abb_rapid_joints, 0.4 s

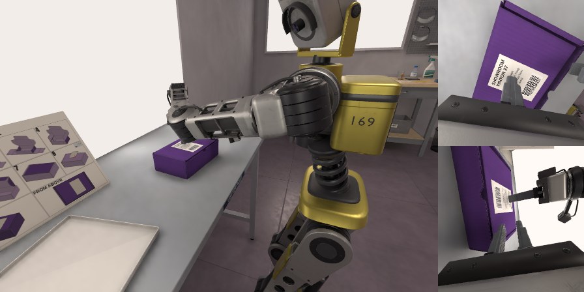R joints 63 52 -102 136 -20 -72 3, 437 -114 118, 92 24 -31, 30 11 95, 23. L joints 74 -4 -66 55 62 -96 -29, 530 -46 98, 4 -6 -100, -99 -14 -3, 0. Torso joints 444. Base. Camera 10 643 438, 42 -82 -40, -90 -44 -3
T_ROB_R: MoveAbsJ [62.6,52.1,-101.6,136.1,-19.9,-72.0,2.8], vmax, fine, tool0;
T_ROB_R: g_MoveTo 23.3;
T_ROB_L: MoveAbsJ [74.1,-4.0,-66.3,54.9,62.5,-96.1,-29.2], vmax, fine, tool0;
T_ROB_L: g_MoveTo 0.0;
Set_torso [444.5];
Set_base [0.0,0.0,0.0];

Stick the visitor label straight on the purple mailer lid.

T_ROB_R: MoveAbsJ [86.8,69.2,-103.4,135.6,26.7,-49.1,-20.5], vmax, fine, tool0;
T_ROB_L: MoveAbsJ [72.7,-4.7,-66.6,53.1,63.2,-96.4,-30.2], vmax, fine, tool0;
Set_base [0.0,0.1,0.0];
